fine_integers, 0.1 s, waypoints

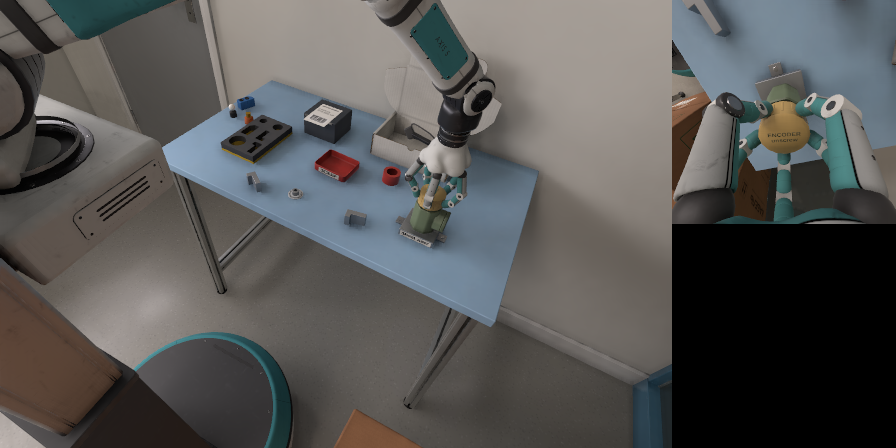R 561 -433 125, 0 0 -100, 29 -96 0, 54, tips 0 -35 146, 34 -11 146, 21 29 146, -20 28 146, -33 -11 146. Base. Camera -86 -473 667, 62 27 -74, 44 -89 5
56130,-43319,12501,31041,4552,46,5371,0,-3501,14600,3384,-1067,14643,2065,2851,14649,-2015,2783,14621,-3264,-1064,14647,0,0,0

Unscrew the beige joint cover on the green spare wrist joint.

56119,-43185,12539,26767,16467,-61,3955,0,-2247,14132,1530,-525,13880,947,1262,13866,-908,1384,13872,-1351,-381,13803,-5,25,1
